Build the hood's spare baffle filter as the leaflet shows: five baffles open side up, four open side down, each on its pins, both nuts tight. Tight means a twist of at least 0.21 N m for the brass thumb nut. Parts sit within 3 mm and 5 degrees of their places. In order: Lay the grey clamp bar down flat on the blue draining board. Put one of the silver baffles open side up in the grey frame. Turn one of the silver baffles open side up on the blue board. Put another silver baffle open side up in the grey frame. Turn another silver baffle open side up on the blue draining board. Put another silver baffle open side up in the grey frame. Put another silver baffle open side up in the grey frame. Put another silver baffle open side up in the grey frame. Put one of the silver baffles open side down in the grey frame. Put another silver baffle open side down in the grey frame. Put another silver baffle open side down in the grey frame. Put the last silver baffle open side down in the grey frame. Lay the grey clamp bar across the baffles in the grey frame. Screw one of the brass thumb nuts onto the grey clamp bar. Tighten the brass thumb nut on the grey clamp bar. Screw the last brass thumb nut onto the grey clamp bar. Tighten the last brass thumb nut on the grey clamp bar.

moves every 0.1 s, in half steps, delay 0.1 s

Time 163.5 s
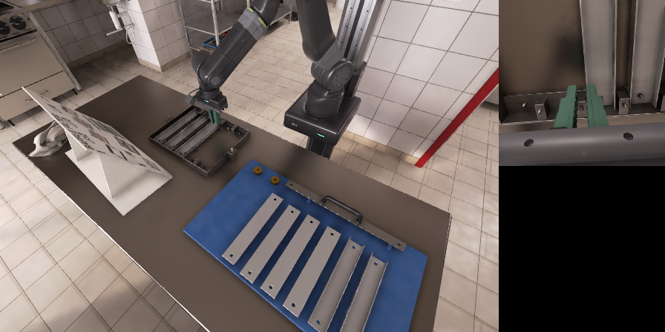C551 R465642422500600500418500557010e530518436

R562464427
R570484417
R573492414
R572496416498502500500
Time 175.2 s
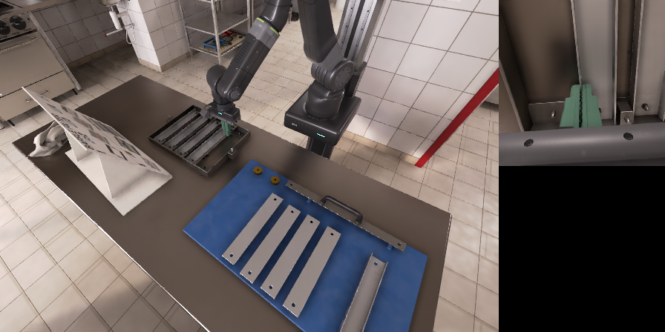C551 R475655417500600500418500557015e527521430

R504488499
R504466499
R510442490
R520424477
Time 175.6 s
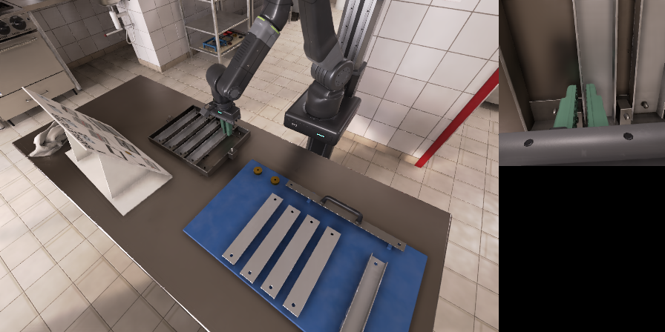C551 R475651417500600500418500557010e532518432

R537428455500500500504
R555454432
R566480418
R569492415
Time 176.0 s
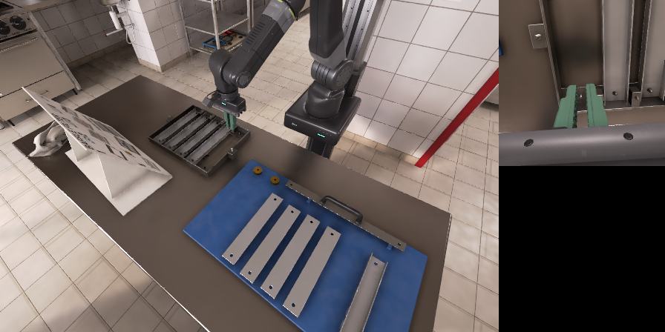C551 R484639406500600500418500557010e544513431

R569496415
R569498413
R568498411498502498500
R568498409
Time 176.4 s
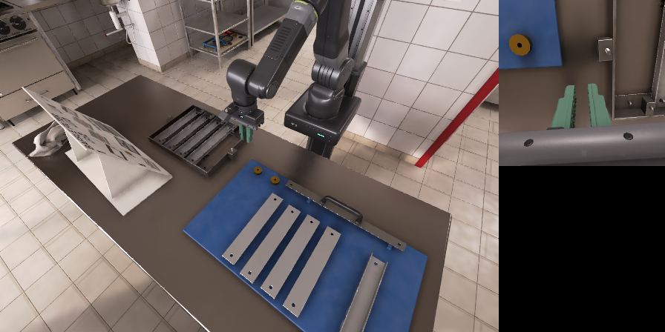C551 R499638387500600500418499557014e551513425

R566496409
R566496411
R569496413
R569500413
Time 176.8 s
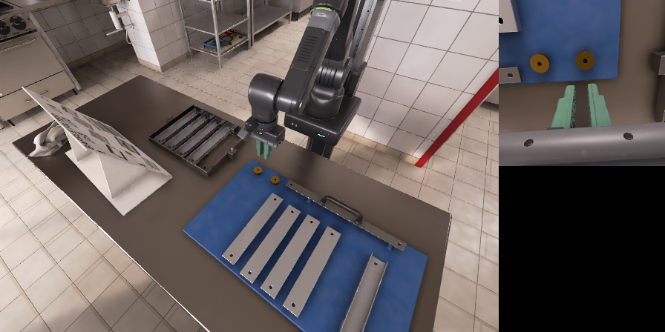C551 R513637368500600500418500558014e557514417

R568500411
R566500409500502500500
R566500409
R569500413
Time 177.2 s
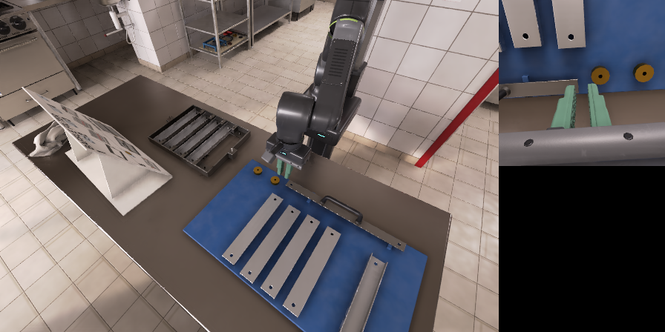C551 R527637348499600500419499558014e563518407

R569500413
R567502415
R565504416
R565502416
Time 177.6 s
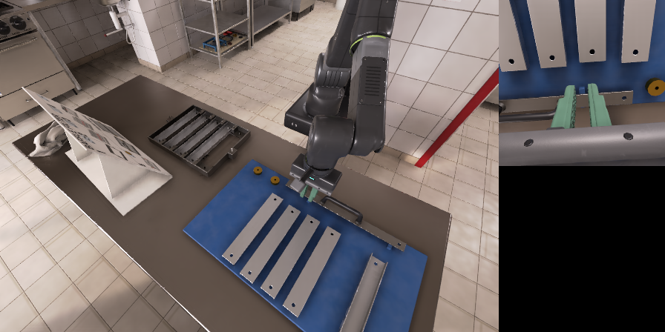C551 R542638329499600501419499558014e569524397

R565500416498502498500
R565498416
R565496416
R565496414
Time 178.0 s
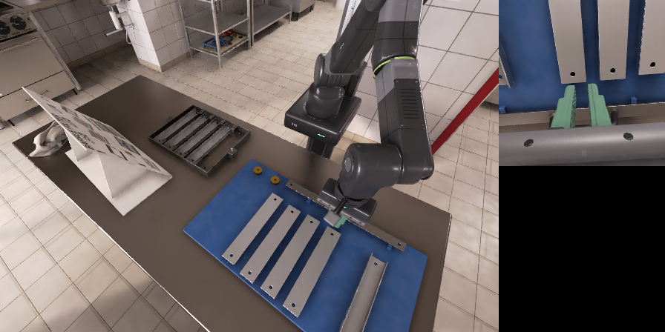C551 R556638310500600500419500559014e576533386

R560510419
R555534426
R543546443
R527546465
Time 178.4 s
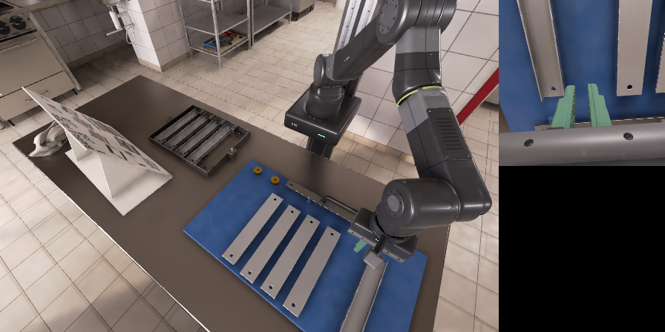C551 R569643293500600500419500559014e582545375

R511532485
R503514497
hold
hold
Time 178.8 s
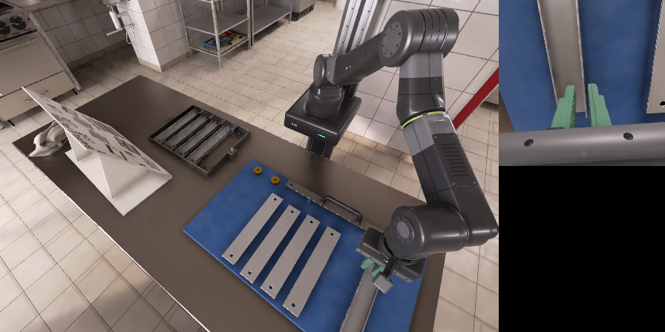C551 R572648289500600500419500559014e583549372

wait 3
R499498504
R497498507
hold
R498496502
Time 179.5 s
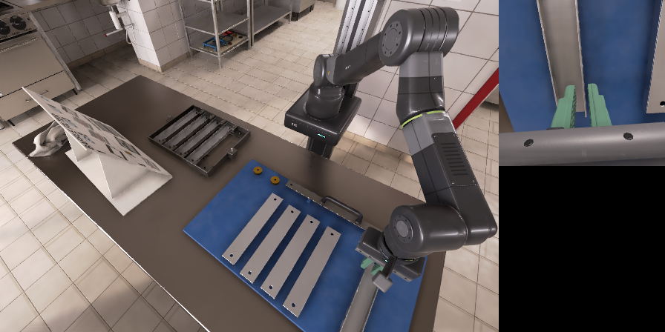C551 R571648290500600500419500559014e583548373

hold
R500500502
R501508504500502500500
R501518506
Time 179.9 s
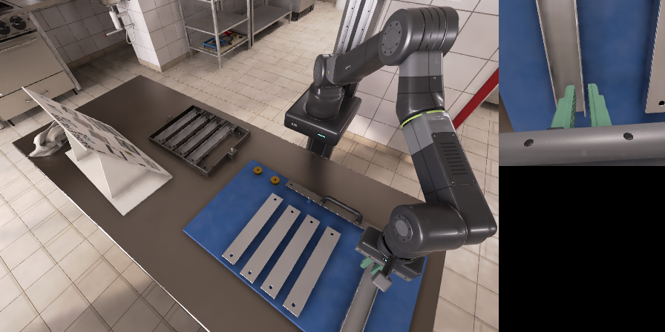C551 R572649290500600500419500559014e583549372

R502522508
R501520506
R501512504
hold
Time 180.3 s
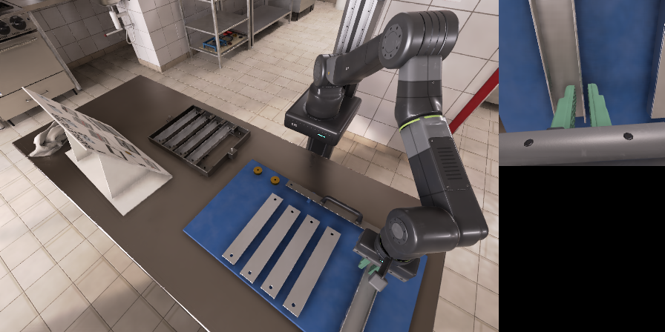C551 R572653290500600500420500560014e583550371

hold
R498496502500500500486
hold
hold
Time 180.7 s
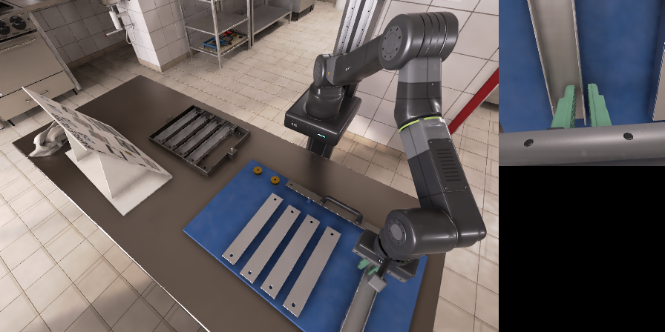C551 R572653290500600500420500560014e583550371

hold
hold
hold
R500496502
R500482502
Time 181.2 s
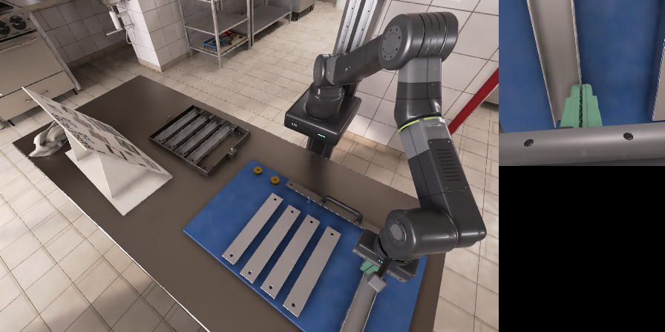C551 R572653290500600500420500560001e583550371

R500464502
R500442500
R498430500
R498438500
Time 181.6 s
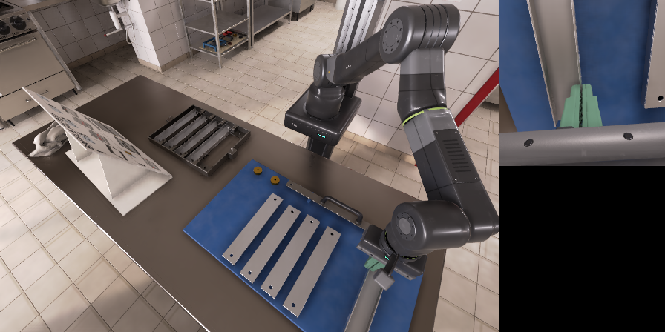C551 R572643290500600500420500560001e583546374

R498456502
R500478502
hold
hold
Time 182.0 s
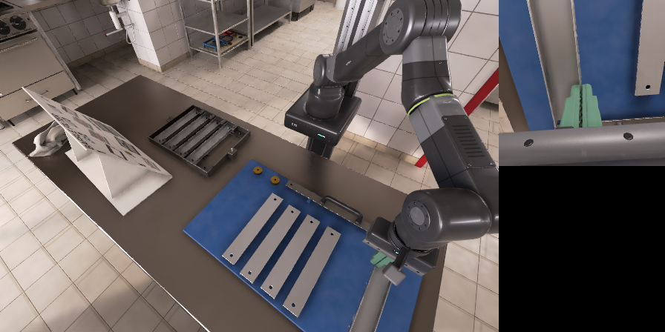C551 R572637290500600500420500560001e583544376

hold
R486496521
R471496543
R451496566
R438496581
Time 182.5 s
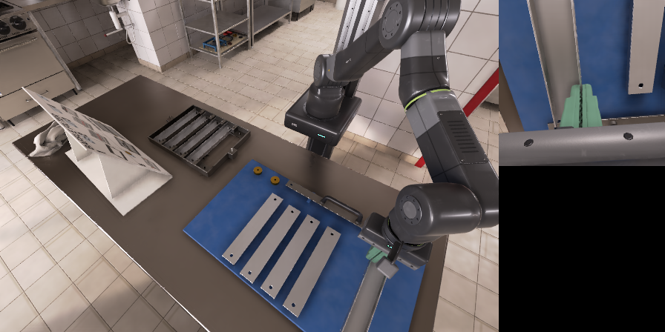C551 R568637296500600500420500560001e580538381

R430498591
R431498595500498500500
R432498597
R432496597
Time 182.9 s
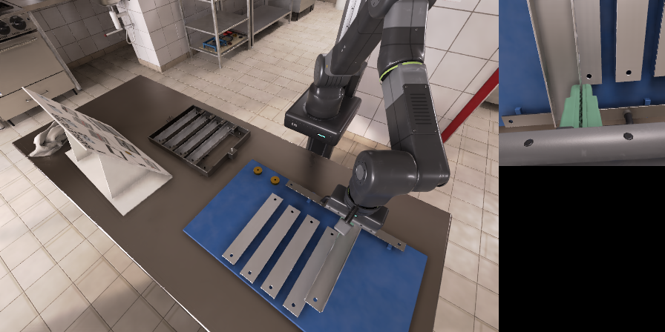C551 R553637315501600500419501559001e572528392

R433498595500500502500
R433498595
R433498593
R434500591
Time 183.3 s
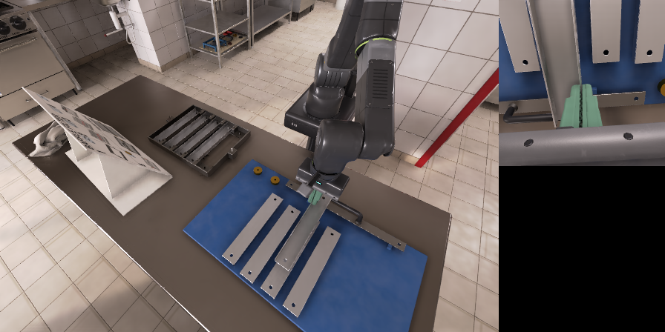C551 R538637335500600500419500559001e566520404

R436500588500498500500
R436498590
R435498592
R433498593
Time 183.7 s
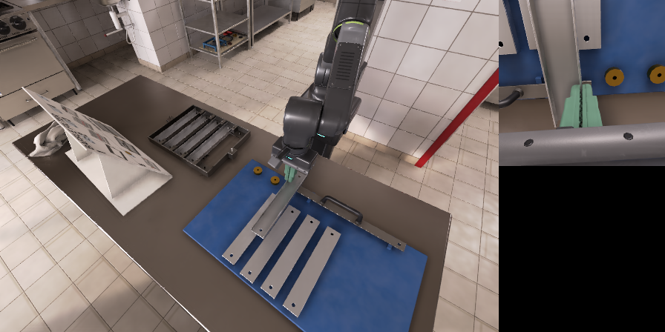C551 R524637354500600499419501558001e560516413

R433498593
R433496593
R433496593
R433498593500498502500
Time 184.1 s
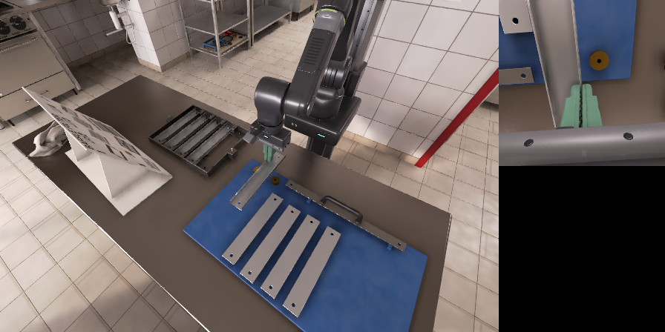C551 R510637374501600499419501558001e554513422

R433498593
R433500593
R435500592
R434500591
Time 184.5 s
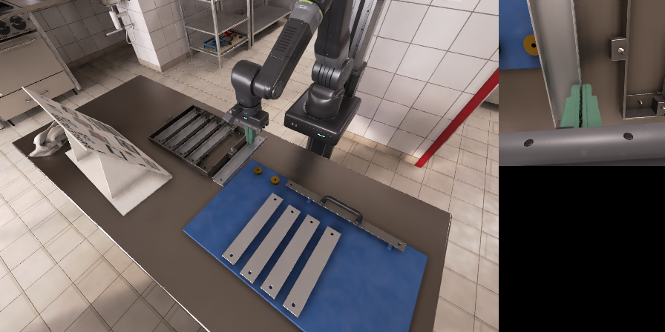C551 R495638394500600499418501557001e548512430

R433504587
R436510580
R454522559500498500500
R475528534
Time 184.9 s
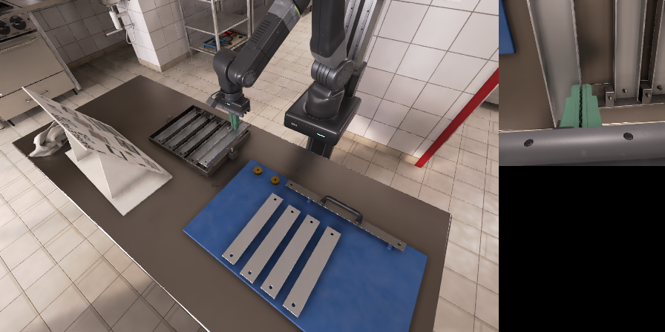C551 R481639412500600499418501557001e540514434

R491520514
R498506502
hold
R502498500500500502500
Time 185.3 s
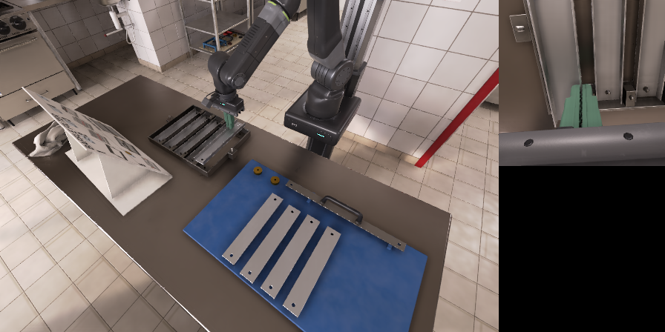C551 R479643415501600499418501557001e537515434

hold
hold
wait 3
R504500499
hold
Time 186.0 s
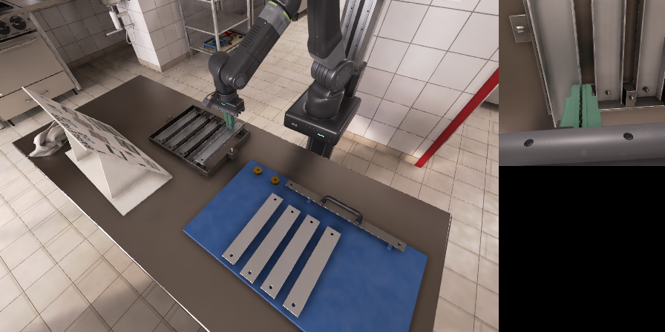C551 R479643414500600500418500557001e537515434

hold
hold
R502518502
R502538502
R502544502
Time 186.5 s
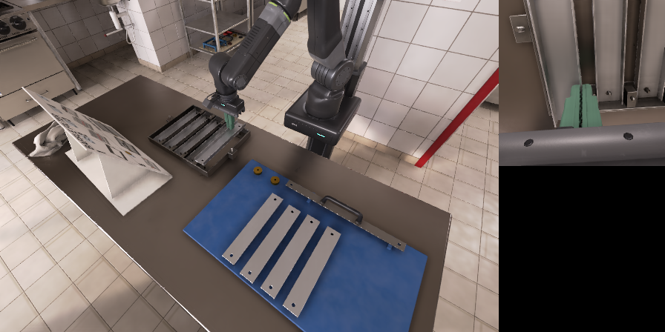C551 R479646414500600500418500557001e535516432

R502536502
R502528502
R502522502
R502512500
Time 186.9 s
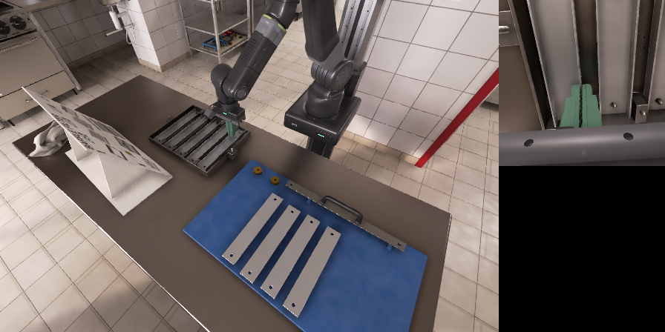C551 R479654415500600500418500557001e530519429

hold
hold
R502502500500500500514
R502502500500500500509
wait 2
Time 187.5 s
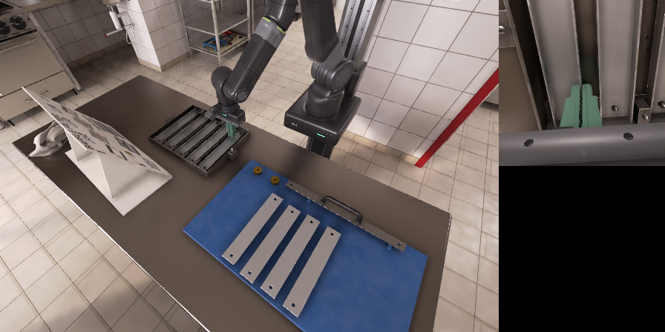C551 R479655415500600500418500557007e530520429

hold
hold
R502486502
R502464500
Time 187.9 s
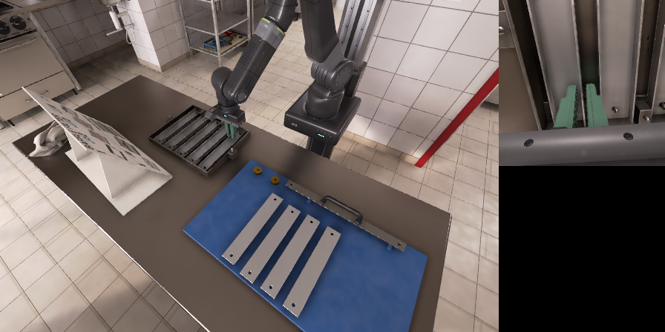C551 R479655414500600500418500557010e531519429

R508442488
R513426468
R525430445500500500539
R536452422500502500500
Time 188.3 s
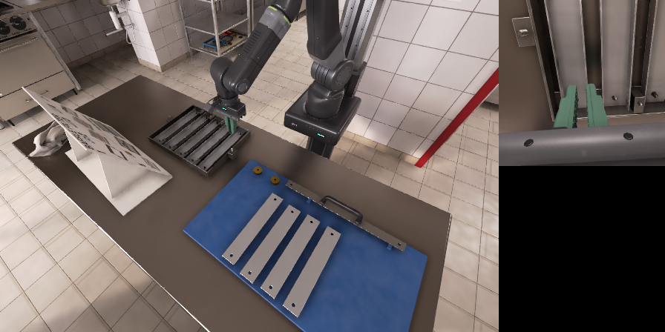C551 R481642410500600500418500557010e541514432

R541476407
R541492401
R541500399500502498500
R543500398
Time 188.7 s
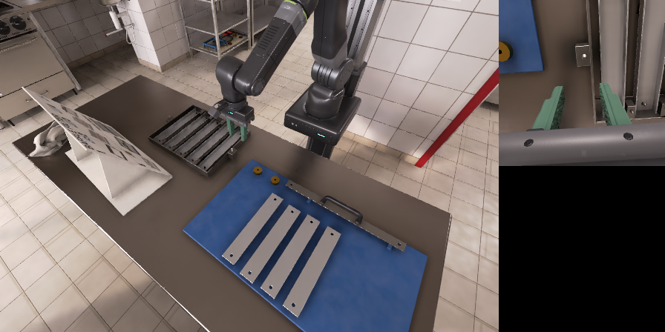C551 R490637390500600500418500558049e546515425

R543500400
R546500402498502500500
R546500402
R544502402
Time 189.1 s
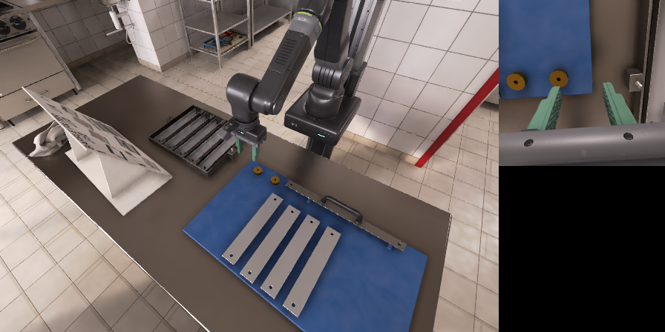C551 R499637368500600500419500559049e550518415

R542502403500502500500
R541502401
R539512407
R535534418
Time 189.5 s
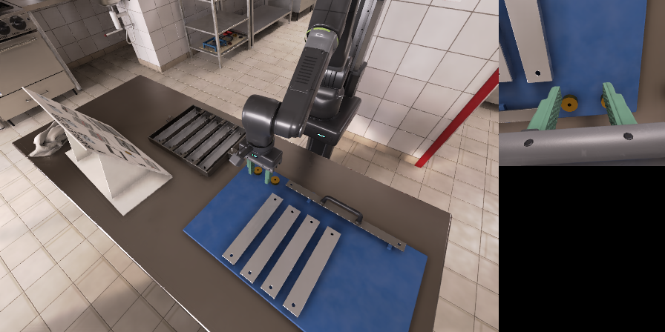C551 R508638346499600501420499560049e552523403

R529546438
R520546461
R511532483
R503514495
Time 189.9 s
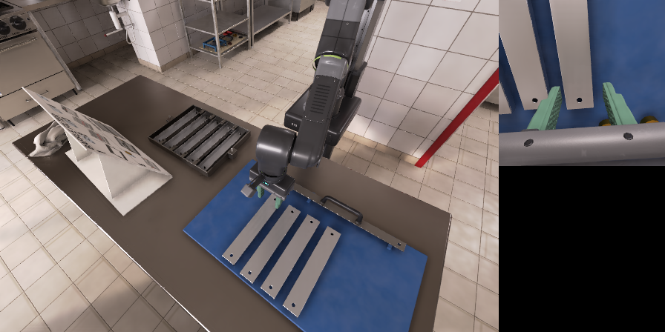C551 R513648334500600501420499560049e553530393

R500502502
hold
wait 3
R498498502
hold
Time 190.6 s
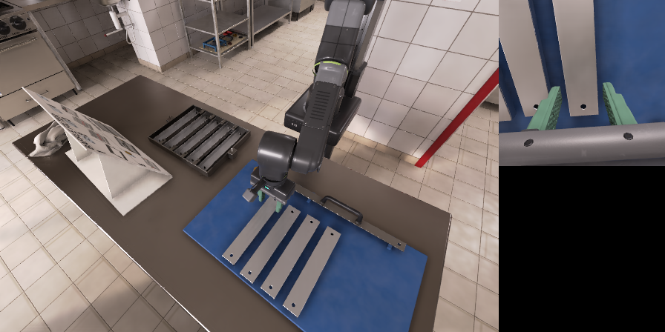C551 R513649334500600500420500560049e553530393

hold
hold
R500510502
R500522500
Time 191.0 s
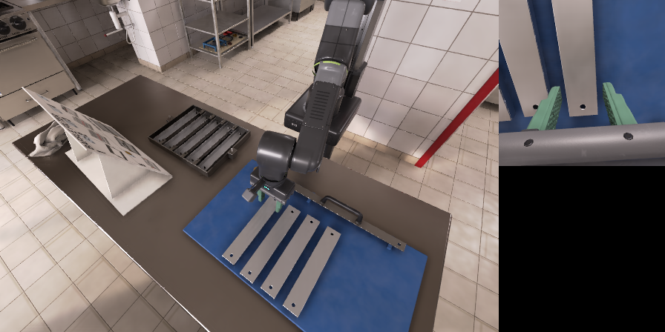C551 R513649334500600500420500560049e552531393

R500526500
R500520500
R500512502
hold
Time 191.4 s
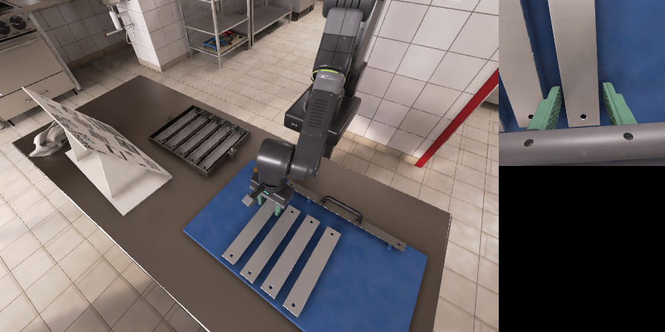C551 R513654334500600500420500560049e552533391

hold
R500498502500500500460
R500498502500500500460
R500498502500500500460
R500498502498500500460
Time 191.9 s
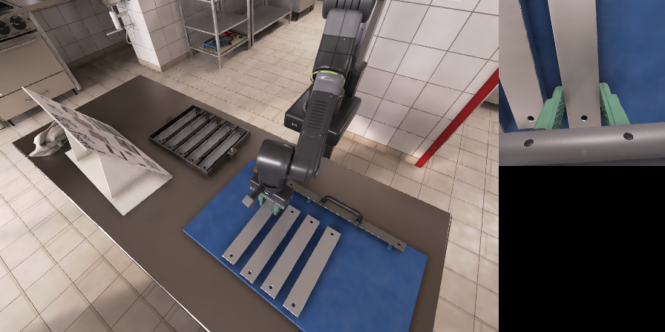C551 R513654334500600500420500560039e552533390

R500496502
R500480502
R500462500
R500442500500500500500
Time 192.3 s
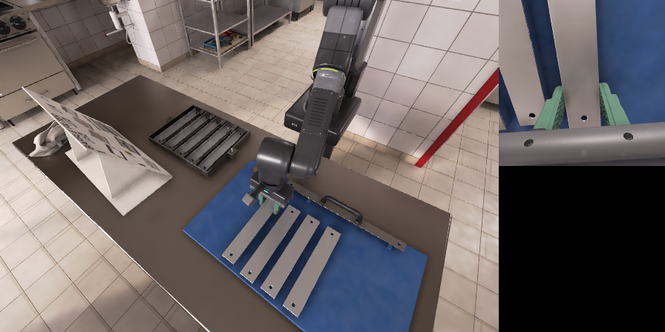C551 R513650334500600500420500560039e552531392

R500430502
R500438502
R500456500
R500476500
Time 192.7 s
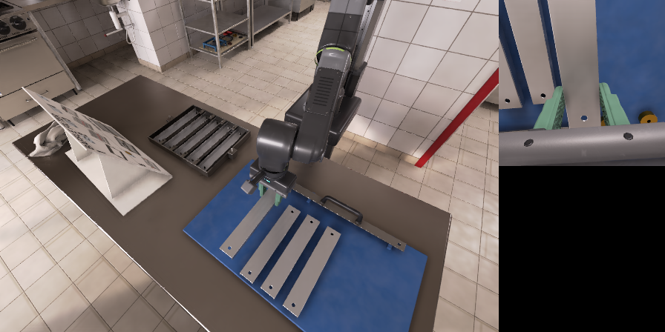C551 R513638333500600500420500560039e554527398

hold
hold
hold
R486500521
R473500543
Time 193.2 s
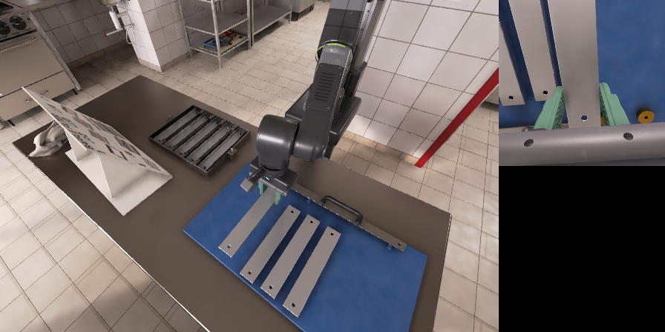C551 R513637334500600500420500560039e554526399

R455498565
R446496582
R441498595500498500500
R440498599
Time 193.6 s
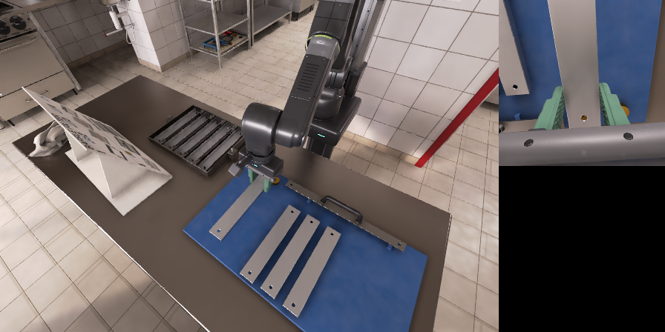C551 R503637348500600500420500559039e549522407

R440500597
R439502596
R439502596
R437498596
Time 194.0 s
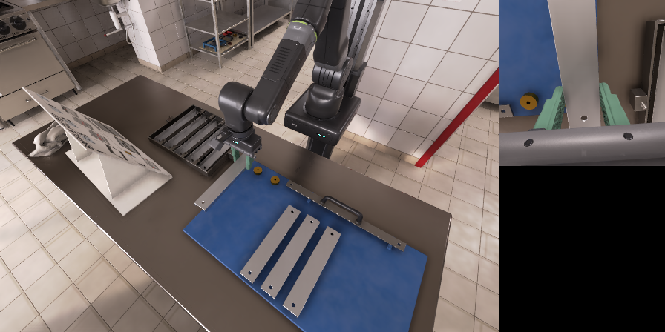C551 R489638369500600500419501559039e543519416

R437496596
R437498596
R437498596500498502500
R435496596
